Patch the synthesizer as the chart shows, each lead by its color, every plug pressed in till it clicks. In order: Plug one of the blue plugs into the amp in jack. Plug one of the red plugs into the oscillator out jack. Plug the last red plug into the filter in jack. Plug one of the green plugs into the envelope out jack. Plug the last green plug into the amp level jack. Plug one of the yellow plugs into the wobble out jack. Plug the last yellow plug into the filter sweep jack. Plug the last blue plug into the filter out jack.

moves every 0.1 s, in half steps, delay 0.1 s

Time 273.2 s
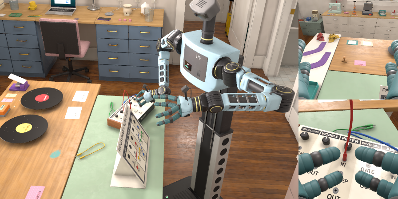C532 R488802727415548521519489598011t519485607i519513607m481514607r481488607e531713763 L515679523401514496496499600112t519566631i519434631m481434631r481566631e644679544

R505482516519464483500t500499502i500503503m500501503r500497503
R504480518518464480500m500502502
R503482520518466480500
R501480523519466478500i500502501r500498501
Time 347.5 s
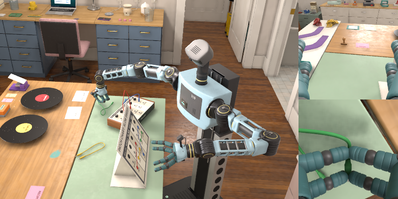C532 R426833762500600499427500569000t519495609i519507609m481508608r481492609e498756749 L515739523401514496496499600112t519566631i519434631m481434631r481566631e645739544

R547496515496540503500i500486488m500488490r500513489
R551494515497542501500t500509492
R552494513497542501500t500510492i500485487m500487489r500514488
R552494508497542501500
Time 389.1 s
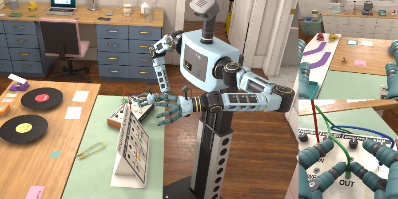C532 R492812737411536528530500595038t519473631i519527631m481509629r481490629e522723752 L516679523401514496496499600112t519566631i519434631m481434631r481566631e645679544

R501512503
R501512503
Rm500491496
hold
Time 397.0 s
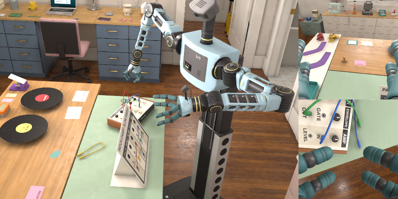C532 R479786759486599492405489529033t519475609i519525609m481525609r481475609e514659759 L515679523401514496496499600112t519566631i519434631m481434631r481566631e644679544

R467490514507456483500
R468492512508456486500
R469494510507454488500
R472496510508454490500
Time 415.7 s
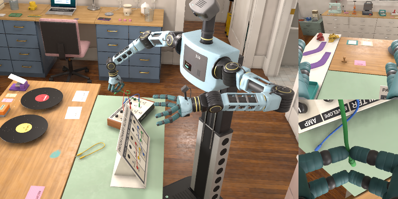C532 R454805754520598499428514432000t519493610i519509609m481506609r481494610e507705754 L515679523401514496496499600112t519566631i519434631m481434631r481566631e645679544

hold
Ri500492495
R503496502502504501500
R506490506501508503500r500507495
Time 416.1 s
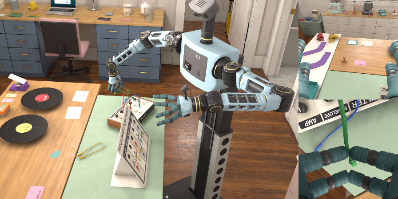C532 R454805754519598499428514432000t519493610i519509609m481506609r481495609e507705755 L515679523401514496496499600112t519566631i519434631m481434631r481566631e645679544

R509482509503516504500m500493495
R513472514503524506500
R517468514503532506500
R523464513506536506500i500492494m500492494r500508494
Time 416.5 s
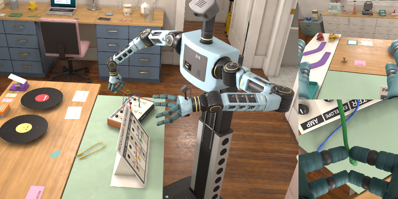C532 R455802756516599499421513441000t519493610i519509609m481506609r481495609e508699757 L515679523401514496496499600112t519566631i519434631m481434631r481566631e645679544

R526464510504538505500t500506496i500491494
R528466507504538505500
R529468505503538504500
R530472503503538504500
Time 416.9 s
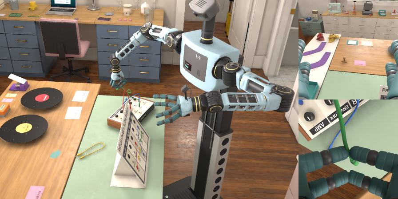C532 R459798757514599499411512456000t519493610i519509609m481506609r481495609e508689760 L515679523401514496496499600112t519566631i519434631m481434631r481566631e645679544

R531472501503538504500
R531474501501538503500
R531476501501538503500
R531478501501538503500
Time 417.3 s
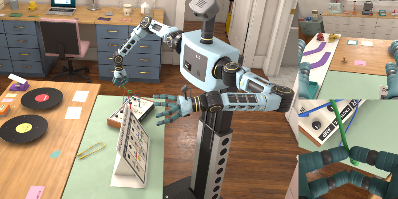C532 R463794757511599498404510474000t519493610i519509609m481506609r481495609e508679760 L515679523401514496496499600112t519566631i519434631m481434631r481566631e645679544

R530482503501540503500
R531484501500540504500
R529484502502538505500
R530484503501538507500
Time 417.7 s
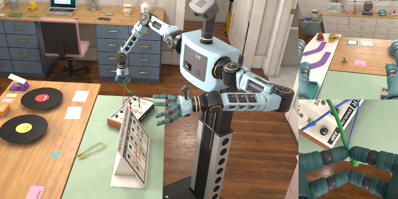C532 R467791758508600496400508495000t519493610i519509609m481506609r481495609e508672759 L515679523401514496496499600112t519566631i519434631m481434631r481566631e645679544

R530486503501538507500
R530488503499538506500
R530490503498538508500
R529490502498538508500
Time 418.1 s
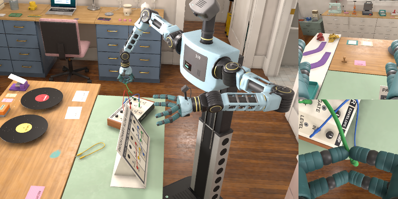C532 R472789758504600495401504515000t519493610i519509609m481506609r481495609e509667758 L515679523401514496496499600112t519566631i519434631m481434631r481566631e645679544

R530492500498538508500
R528492499497536510500
R529494498497536510500
R529496498496536511500
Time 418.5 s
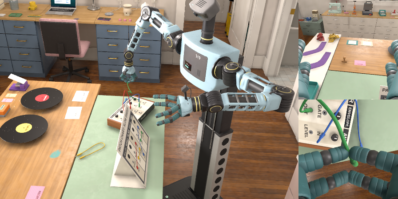C532 R475788758498600494406500534000t519493610i519509609m481506609r481495609e509663757 L515679523401514496496499600112t519566631i519434631m481434631r481566631e644679544

R529496498496536511500
R529498498497536514500
R529498498497536514500
R529498498497536514500
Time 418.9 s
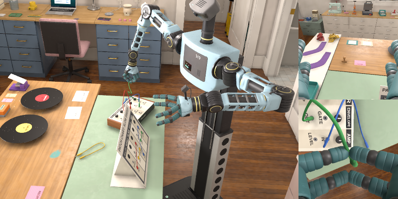C532 R479788757490599493414495551000t519493610i519509609m481506609r481495609e509660756 L515679523401514496496499600112t519566631i519434631m481434631r481566631e644679544

R529498498496536516500
R529498498496534516500
R530500499496534516500
R529502498495534518500
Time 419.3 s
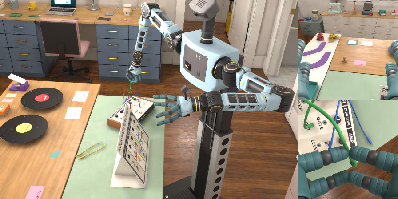C532 R484787757480598494428489568000t519493610i519509609m481506609r481495609e509658755 L515679523401514496496499600112t519566631i519434631m481434631r481566631e644679544

R529502498495534518500
R527502497494534519500
R528502495494534519500
R530504496494532519500
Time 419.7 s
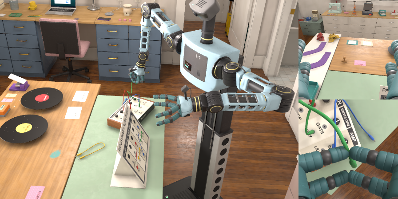C532 R487788756471596496440485579000t519493610i519509609m481506609r481495609e510658756 L515679523401514496496499600112t519566631i519434631m481434631r481566631e644679544

R530506496494532519500
R531506494493532521500
R529506493493532521500
R529508493493532521500
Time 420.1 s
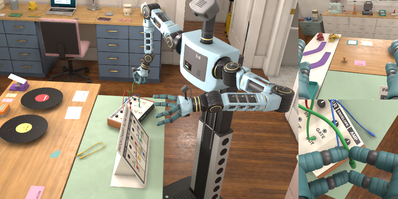C532 R491789755460592498456483588000t519493610i519509609m481506609r481495609e511661758 L515679523401514496496499600112t519566631i519434631m481434631r481566631e644679544

R529508493493530521500
R530510491492530523500
R530512491494530524500
R530514491493528526500
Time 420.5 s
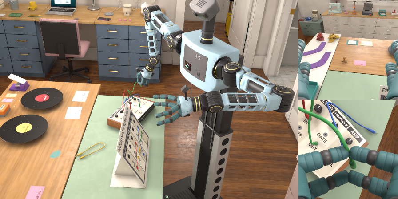C532 R495790754449586502476483595000t519493610i519509609m481506609r481495609e512666760 L515679523401514496496499600112t519566631i519434631m481434631r481566631e644679544

R527514492493528526500
R526516494492526527500
R523518495492526527500
R521520496491524529500
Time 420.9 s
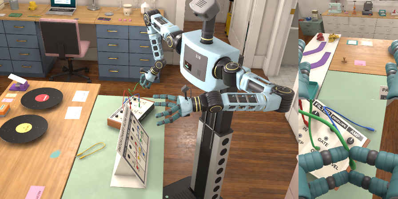C532 R498792753438578507492485598000t519493610i519509609m481506609r481495609e513675762 L515679523401514496496499600112t519566631i519434631m481434631r481566631e644679544

R516520495492524530500
R514522496491522532500
R511524497493520533500
R508524498493518533500
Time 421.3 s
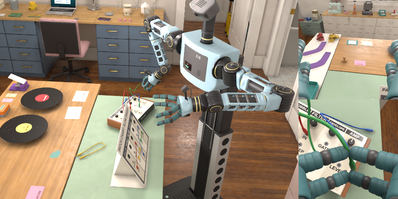C532 R500795752429569511504489599000t519493610i519509609m481506609r481495609e513686763 L515679523401514496496499600112t519566631i519434631m481434631r481566631e644679544

R508526498495518534500
R506526497494516536500
R507526492494516536500
R508524490494516536500
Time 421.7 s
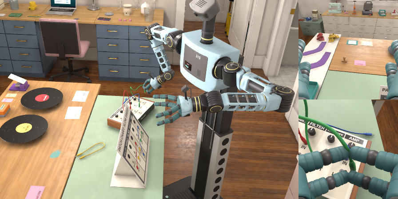C532 R500799752419556516515494599000t519493610i519509609m481506609r481495609e516699762 L515679523401514496496499600112t519566631i519434631m481434631r481566631e644679544

R509520489495514534500
R510516490496512528500
R509512491498508520500
hold
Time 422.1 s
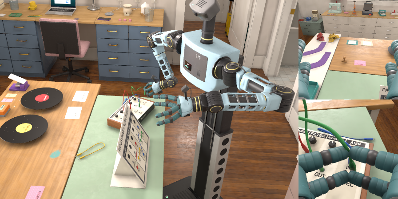C532 R501801751412542520522500598000t519493610i519509609m481506609r481495609e519710760 L515679523401514496496499600112t519566631i519434631m481434631r481566631e644679544

hold
hold
hold
hold
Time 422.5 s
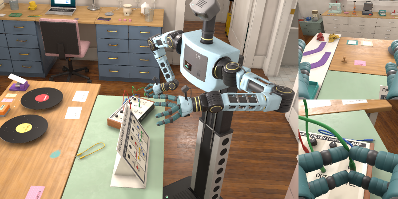C532 R501802750411539521524501597000t519493610i519509609m481506609r481495609e520711759 L515679523401514496496499600112t519566631i519434631m481434631r481566631e644679544

hold
hold
R500500500499500502500
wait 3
Rm500498501r500502501
Rr500501501
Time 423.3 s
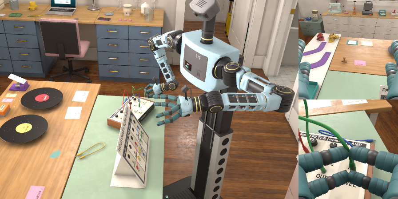C532 R501802750410539521524501597000t519493610i519509609m481506611r481494611e520712759 L515679523401514496496499600112t519566631i519434631m481434631r481566631e644679544

Rm500500502r500500502
Rm500500502r500500502
Rm500500502r500500502
Rm500500502r500500502
Rm500501502r500499502
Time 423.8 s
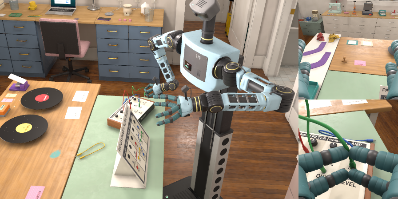C532 R501802750410539521524501597000t519493610i519509609m481507614r481493614e520712759 L515679523401514496496499600112t519566631i519434631m481434631r481566631e644679544

Rm500501502r500499502
Rm500501502r500499502
Rm500501502r500499502
Rm500502502r500499502
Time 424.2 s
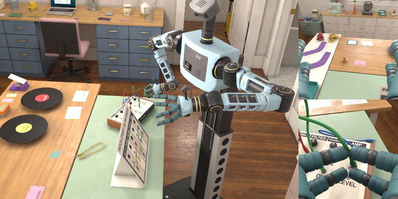C532 R501802750410539521524501597000t519493610i519509609m481509616r481491616e520712759 L515679523401514496496499600112t519566631i519434631m481434631r481566631e644679544

Rm500502502r500498502
Rm500502502r500498502
Rr500498502
Rm500502502
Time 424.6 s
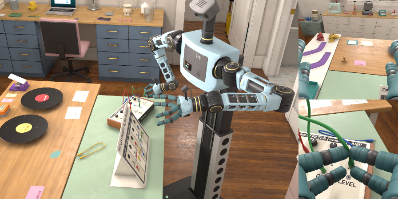C532 R501802750410539521524501597000t519493610i519509609m481510618r481489619e520712759 L515679523401514496496499600112t519566631i519434631m481434631r481566631e644679544

Rr500498502
hold
Rm500501502r500498502
Rm500501502
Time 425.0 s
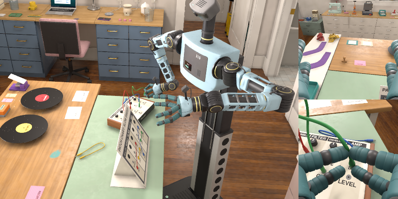C532 R501802750410539521524501597000t519493610i519509609m481512620r481488621e520712759 L515679523401514496496499600112t519566631i519434631m481434631r481566631e644679544

Rm500502502r500498502
Rm500502502
Rm500502502r500498502
Rm500502502
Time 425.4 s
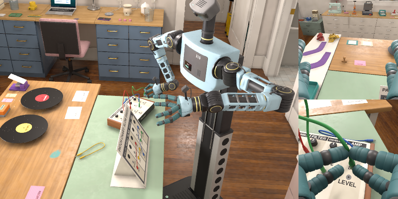C532 R501802750410539521524501597000t519493610i519509609m481514623r481486623e520712759 L515679523401514496496499600112t519566631i519434631m481434631r481566631e644679544

Rm500502502r500498502
Rm500502502
Rm500502502r500498502
Rm500502502
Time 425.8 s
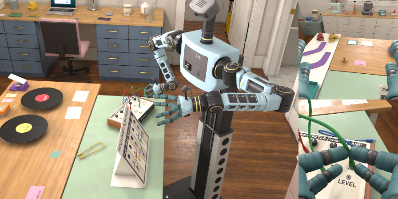C532 R501802750410539521524501597000t519493610i519509609m481517625r481483625e520712759 L515679523401514496496499600112t519566631i519434631m481434631r481566631e644679544

Rm500502502r500498502
Rm500503502r500498502
Rr500498502
Rm500503502r500497502
